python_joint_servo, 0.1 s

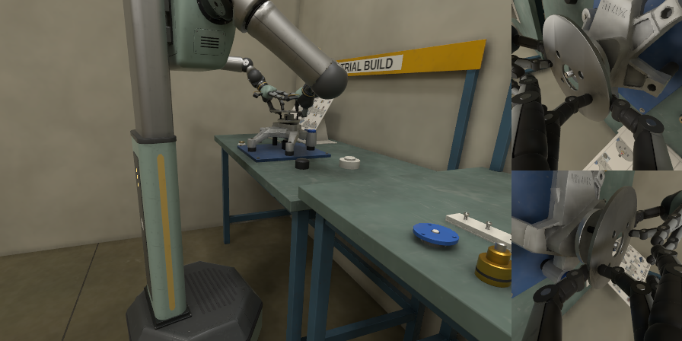R joints 41 31 -53 104 -49 -16 44, 542 67 986, 26 77 -58, 0 60 80, 6, tips 0 -15 145, 23 78 145, 0 9 145, -23 78 145. L joints 45 66 -55 104 -50 13 36, 544 216 981, 26 -69 -67, 0 70 -72, 15, tips 0 19 145, 23 -85 143, 0 -13 145, -23 -78 145. Torso joints 814. Base. Camera -280 -1019 1088, 47 84 -28, 88 -48 1
right.servo_j([0.714, 0.546, -0.921, 1.812, -0.862, -0.279, 0.766])
right.gripper.move(0.006)
right.move_thumb(0.000, -0.015, 0.145)
right.move_index(0.023, 0.078, 0.145)
right.move_middle(0.000, 0.009, 0.145)
right.move_ring(-0.023, 0.078, 0.145)
left.servo_j([0.784, 1.155, -0.962, 1.810, -0.868, 0.225, 0.628])
left.gripper.move(0.015)
left.move_thumb(0.000, 0.019, 0.145)
left.move_index(0.023, -0.085, 0.143)
left.move_middle(0.000, -0.013, 0.145)
left.move_ring(-0.023, -0.078, 0.145)
torso.move(0.814)
base.move(0.000, 0.000, 0.000)

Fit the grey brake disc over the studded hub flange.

right.servo_j([0.702, 0.561, -0.918, 1.823, -0.849, -0.274, 0.745])
right.gripper.move(0.000)
right.move_thumb(0.000, 0.001, 0.137)
right.move_middle(0.000, -0.005, 0.140)
left.servo_j([0.783, 1.162, -0.963, 1.847, -0.864, 0.171, 0.638])
left.gripper.move(0.000)
left.move_thumb(0.000, 0.004, 0.138)
left.move_index(0.023, -0.088, 0.140)
left.move_middle(0.000, 0.005, 0.137)
